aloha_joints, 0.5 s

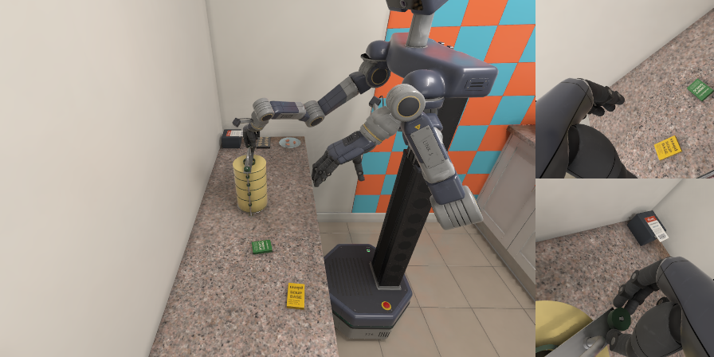R joints -8 59 -39 58 -5 -111 90, 602 -83 257, 0 0 -100, 48 -88 0, 24, tips 15 27 124, 24 66 125, 7 66 125, -10 40 66, -21 39 59. L joints -85 -67 142 120 83 -109 9, 321 401 435, 0 0 -100, -100 0 0, 96, tips 15 12 123, 21 -106 124, 4 -106 125, -13 -107 122, -28 -104 102. Torso joints 710. Base. Camera 474 1012 872, 4 -81 -58, -100 -3 -3
[-1.483, -1.161, 2.474, 2.098, 1.442, -1.904, 0.154, 1.00, 0.015, 0.012, 0.123, 0.021, -0.106, 0.124, 0.004, -0.106, 0.125, -0.013, -0.107, 0.122, -0.028, -0.104, 0.102, -0.137, 1.030, -0.680, 1.011, -0.082, -1.939, 1.572, 0.25, 0.015, 0.027, 0.124, 0.024, 0.066, 0.125, 0.007, 0.066, 0.125, -0.010, 0.040, 0.066, -0.021, 0.039, 0.059, 0.710, 0.000, 0.000, 0.000]

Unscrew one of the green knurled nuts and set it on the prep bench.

[-1.482, -1.161, 2.474, 2.097, 1.443, -1.904, 0.153, 1.00, 0.015, 0.012, 0.123, 0.021, -0.106, 0.124, 0.004, -0.106, 0.125, -0.013, -0.107, 0.122, -0.028, -0.104, 0.102, -0.137, 1.030, -0.680, 1.010, -0.082, -1.938, 1.572, 0.05, 0.016, 0.037, 0.122, 0.023, 0.059, 0.124, 0.006, 0.060, 0.124, -0.010, 0.040, 0.065, -0.021, 0.039, 0.058, 0.710, 0.000, 0.000, 0.000]
